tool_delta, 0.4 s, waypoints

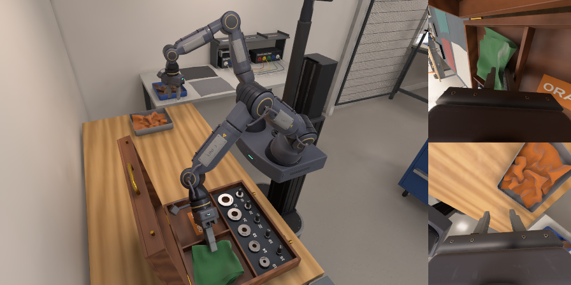R -198 593 1194, 0 100 0, -90 0 43, 44. L 9 731 432, 29 71 -64, -29 70 65, 17. Base. Camera 772, 1 60 80, 100 -2 0

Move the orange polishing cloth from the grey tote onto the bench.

R500500500500500500500 L500499492500500500500 B500500500
